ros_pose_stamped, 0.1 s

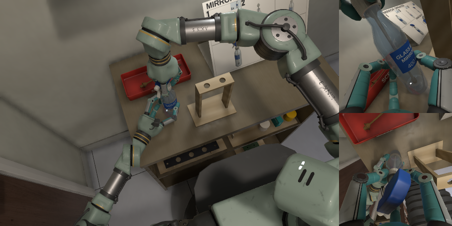R 498 119 202, 0 0 -100, -74 -67 0, 27, tips 0 -25 145, 18 10 146, -17 9 146. L 514 135 86, 68 -74 0, -74 -68 0, 40, tips 0 50 146, 9 -14 141, -11 -14 141. Base. Camera 83 176 883, 42 -5 -90, -32 -94 -10
right_pose: {position: {x: 0.4978, y: 0.1193, z: 0.2020}, orientation: {x: -0.913, y: 0.408, z: 0.001, w: 0.001}}
right_gripper: {position: 0.0273}
right_thumb: {thumb_x: 0.0000, thumb_y: -0.0252, thumb_z: 0.1454}
right_index: {index_x: 0.0180, index_y: 0.0096, index_z: 0.1456}
right_middle: {middle_x: -0.0172, middle_y: 0.0089, middle_z: 0.1461}
left_pose: {position: {x: 0.5141, y: 0.1347, z: 0.0859}, orientation: {x: 0.648, y: -0.284, z: 0.647, w: 0.284}}
left_gripper: {position: 0.0399}
left_thumb: {thumb_x: 0.0000, thumb_y: 0.0505, thumb_z: 0.1462}
left_index: {index_x: 0.0086, index_y: -0.0137, index_z: 0.1409}
left_middle: {middle_x: -0.0108, middle_y: -0.0135, middle_z: 0.1411}
base: {forward: 0.0000, left: 0.0000, turn_left: 0.000}

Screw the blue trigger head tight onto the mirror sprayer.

right_pose: {position: {x: 0.4974, y: 0.1195, z: 0.1993}, orientation: {x: -0.913, y: 0.408, z: 0.001, w: 0.001}}
right_gripper: {position: 0.0123}
right_thumb: {thumb_x: 0.0010, thumb_y: 0.0052, thumb_z: 0.1286}
right_index: {index_x: -0.0138, index_y: -0.0163, index_z: 0.1186}
right_middle: {middle_x: 0.0081, middle_y: -0.0088, middle_z: 0.1280}
left_pose: {position: {x: 0.5142, y: 0.1347, z: 0.0858}, orientation: {x: 0.649, y: -0.283, z: 0.647, w: 0.285}}
left_gripper: {position: 0.0250}
left_thumb: {thumb_x: 0.0000, thumb_y: 0.0095, thumb_z: 0.1342}
left_index: {index_x: 0.0165, index_y: 0.0124, index_z: 0.1366}
left_middle: {middle_x: -0.0188, middle_y: 0.0105, middle_z: 0.1371}
base: {forward: 0.0001, left: 0.0001, turn_left: 0.000}
